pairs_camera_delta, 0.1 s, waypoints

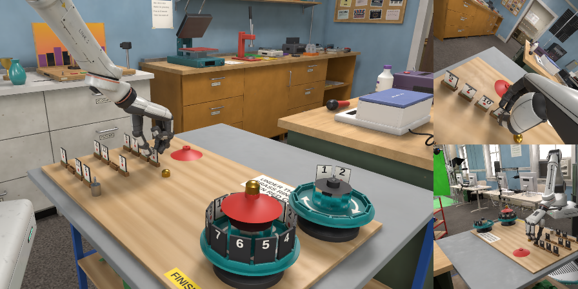R -200 13 1117, 4 92 39, 74 -29 61, 16, tips 21 48 177, 34 85 178, 9 85 178, -14 58 93, -30 55 85. Base. Camera 465, 2 -94 -34

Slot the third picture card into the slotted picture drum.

position x=+0 y=-1 z=+0 grip=-5 thumb thumb_x=+0 thumb_y=+4 thumb_z=+0 index index_x=+0 index_y=-3 index_z=+0 middle middle_x=+0 middle_y=-3 middle_z=+0 ring ring_x=+0 ring_y=+0 ring_z=-1 little little_x=+1 little_y=+0 little_z=-1 | base forward=-1 left=+0 turn_left=+0.0
